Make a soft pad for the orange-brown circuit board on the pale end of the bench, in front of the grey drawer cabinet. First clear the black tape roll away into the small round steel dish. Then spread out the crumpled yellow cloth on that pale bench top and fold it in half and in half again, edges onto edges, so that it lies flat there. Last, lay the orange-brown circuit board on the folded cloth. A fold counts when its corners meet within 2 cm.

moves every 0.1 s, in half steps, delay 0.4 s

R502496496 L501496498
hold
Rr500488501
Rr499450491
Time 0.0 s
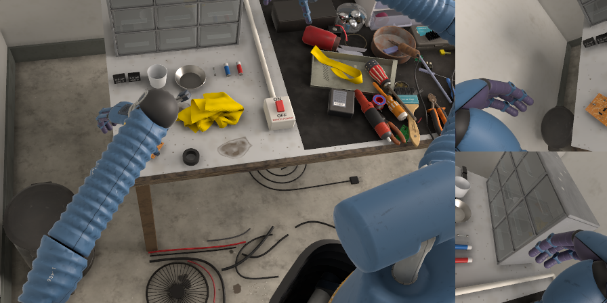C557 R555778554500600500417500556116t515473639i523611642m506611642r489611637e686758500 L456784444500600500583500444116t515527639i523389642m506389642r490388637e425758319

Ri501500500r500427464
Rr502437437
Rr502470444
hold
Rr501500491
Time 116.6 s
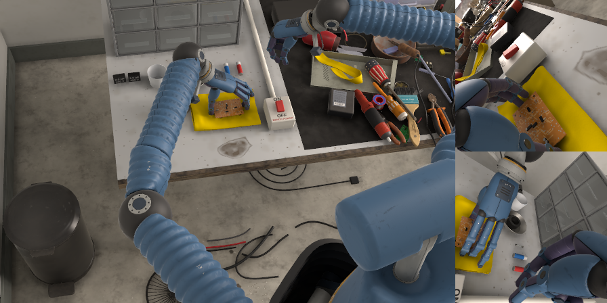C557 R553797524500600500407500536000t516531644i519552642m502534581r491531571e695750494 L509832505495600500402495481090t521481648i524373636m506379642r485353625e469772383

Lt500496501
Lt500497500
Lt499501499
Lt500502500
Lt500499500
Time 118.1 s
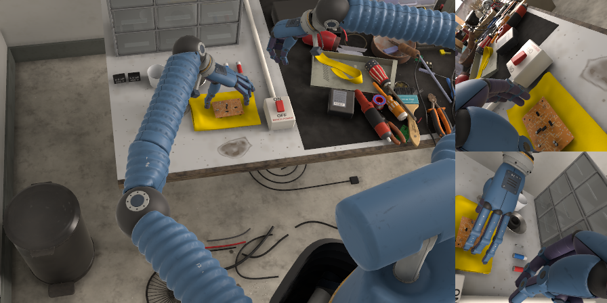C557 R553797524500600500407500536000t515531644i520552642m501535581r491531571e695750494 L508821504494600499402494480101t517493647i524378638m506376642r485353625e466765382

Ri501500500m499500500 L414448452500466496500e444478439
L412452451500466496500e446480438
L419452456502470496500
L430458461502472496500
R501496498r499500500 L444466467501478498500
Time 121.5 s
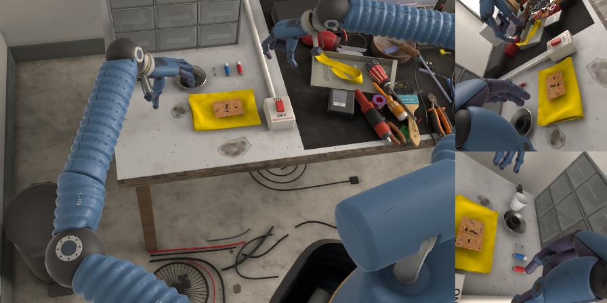C557 R553797524500600500407500536038t515504643i516579642m501535580r490531571e695750494 L472797486500600500422499437101t517493647i524378638m506376642r485353625e440754353

hold
hold
hold
hold
hold
hold
hold
hold
hold
hold
hold
hold
hold
hold
hold
hold
hold
hold
hold
hold
hold
hold
hold
hold
hold
hold
hold
hold
hold
hold
hold
hold
hold
hold
hold
hold
hold
hold
hold
hold
hold
hold
Rr501500500
hold
hold
hold
hold
hold
hold
hold
Rm501500500
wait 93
done
